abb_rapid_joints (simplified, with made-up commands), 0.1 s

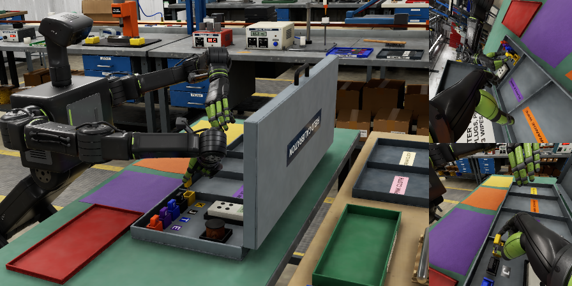R joints 92 12 -95 36 -35 102 131, 501 -69 91, -62 -1 -79, -1 100 0, 10, tips 15 29 124, 15 63 125, 7 45 62, -10 43 56, -22 42 51. L joints 100 47 -78 97 106 -65 -46, 525 131 182, 41 1 -91, -2 100 1, 90, tips 15 6 124, 21 -99 126, 4 -100 126, -13 -100 122, -28 -100 105. Torso joints 292. Base. Camera 1184 -1250 679, -42 84 -34, 90 44 -5
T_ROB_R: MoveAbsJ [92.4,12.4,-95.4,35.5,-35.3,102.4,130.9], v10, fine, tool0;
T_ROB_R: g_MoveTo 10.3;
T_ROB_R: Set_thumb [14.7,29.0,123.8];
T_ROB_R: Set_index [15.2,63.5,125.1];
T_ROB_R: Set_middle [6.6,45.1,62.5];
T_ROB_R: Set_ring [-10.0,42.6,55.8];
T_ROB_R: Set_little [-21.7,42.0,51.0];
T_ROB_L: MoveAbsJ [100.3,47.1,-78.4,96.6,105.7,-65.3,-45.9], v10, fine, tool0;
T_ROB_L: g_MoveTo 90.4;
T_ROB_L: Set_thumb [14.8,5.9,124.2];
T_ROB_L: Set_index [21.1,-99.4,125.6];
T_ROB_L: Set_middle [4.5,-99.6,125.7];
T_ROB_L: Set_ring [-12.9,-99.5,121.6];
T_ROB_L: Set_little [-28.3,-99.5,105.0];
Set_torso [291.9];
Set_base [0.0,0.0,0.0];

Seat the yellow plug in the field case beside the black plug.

T_ROB_R: MoveAbsJ [92.1,12.7,-95.5,36.0,-35.4,102.0,130.8], v20, fine, tool0;
T_ROB_R: g_MoveTo 0.0;
T_ROB_R: Set_thumb [17.0,45.9,118.9];
T_ROB_R: Set_index [18.0,45.9,119.0];
T_ROB_R: Set_ring [-10.1,42.8,55.5];
T_ROB_R: Set_little [-21.1,41.3,51.3];
T_ROB_L: Set_thumb [14.9,5.2,124.2];
T_ROB_L: Set_index [21.0,-98.5,125.6];
T_ROB_L: Set_middle [4.5,-99.8,125.7];
T_ROB_L: Set_ring [-12.8,-99.2,121.5];
T_ROB_L: Set_little [-28.2,-99.7,105.1];
